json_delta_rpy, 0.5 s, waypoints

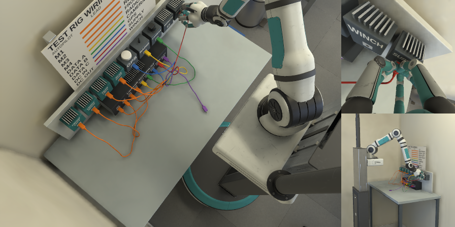R 622 -259 1041, 76 -3 -65, -24 -94 -24, 8, tips 0 -10 140, 4 -1 137, 6 9 140, -3 14 142, -12 -10 142. Base. Camera 192 420 2126, 16 -24 -96, -79 -61 2

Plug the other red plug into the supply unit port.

{"arm": {"position": {"x": -2.9, "y": 0.3, "z": 3.0}, "rotation": {"roll": -0.2, "pitch": -0.6, "yaw": 0.2}, "grip": 0.27, "thumb": {"thumb_x": 0.0, "thumb_y": -18.8, "thumb_z": 6.3}, "index": {"index_x": 23.7, "index_y": -7.6, "index_z": 9.3}, "middle": {"middle_x": 11.5, "middle_y": 14.9, "middle_z": 6.1}, "ring": {"ring_x": -13.9, "ring_y": 12.6, "ring_z": 5.2}, "little": {"little_x": -17.1, "little_y": -1.2, "little_z": 5.3}}, "base": {"forward": 0.4, "left": 0.0, "turn_left": 0.1}}
